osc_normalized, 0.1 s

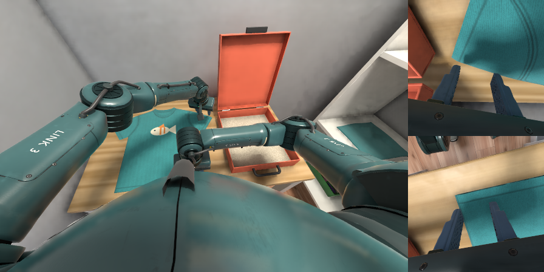R 302 1 42, 0 0 -100, 0 100 0, 40. L 620 -77 48, 36 -15 -92, 37 93 0, 46. Base. Camera 103 -10 533, 60 -8 -80, -13 -99 0

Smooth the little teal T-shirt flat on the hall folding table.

[-0.001, 0.005, -0.050, 0.000, 0.000, 0.000, 0.28, 0.006, -0.016, -0.056, 0.006, 0.006, 0.010, 0.16, 0.000, 0.000, 0.000]
